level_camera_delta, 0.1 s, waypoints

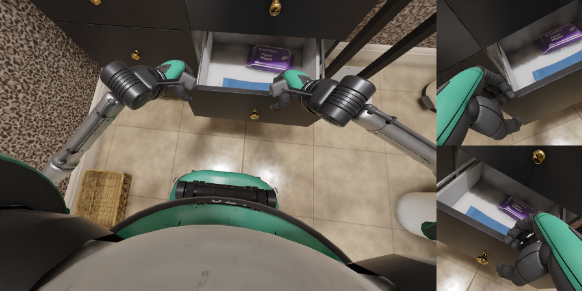R 144 445 226, -24 97 -1, 10 4 99, 31, tips 15 24 124, 21 70 125, 4 70 125, -13 71 122, -28 72 109. L -98 443 256, 23 97 -3, -9 -1 -100, 30, tips 15 -24 124, 21 -69 126, 4 -70 126, -12 -70 122, -28 -72 109. Base. Head 6 60. Camera 1101, -3 98 20, 100 3 0

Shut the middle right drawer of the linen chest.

R499511500501501500499t500500500i500500500m500500500r500500500l500500500 L500511500501500500499t500499500i500500500m500501500r500501500l500500500 B500500500 E500499
